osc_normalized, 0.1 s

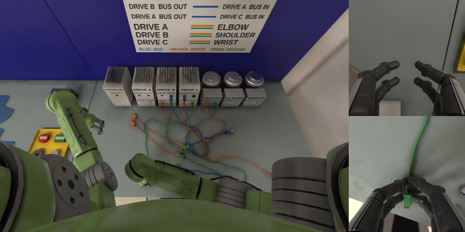R 180 118 855, -2 -1 -100, 46 -89 0, 0, tips 18 -1 147, 18 7 146, -18 13 146, -18 -13 146. L 393 397 944, 2 0 -100, 0 100 0, 28, tips 19 22 147, 18 -22 147, -18 -22 147, -18 23 147. Base. Head 0 62. Camera 96 2 1646, 47 0 -88, 0 -100 0

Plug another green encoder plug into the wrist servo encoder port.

[-0.001, -0.001, 0.034, 0.000, 0.000, 0.000, 1.00, 0.000, 0.000, 0.000, 0.000, 0.000, 0.000, 0.000, 0.000, 0.000, 0.000, 0.000, 0.000, 0.000, 0.000, 0.000, 0.000, 0.000, 0.000, 0.55, 0.000, 0.000, 0.000, 0.000, 0.000, 0.000, 0.000, 0.000, 0.000, 0.000, 0.000, 0.000, 0.000, 0.000, 0.000, 0.000, 0.000]
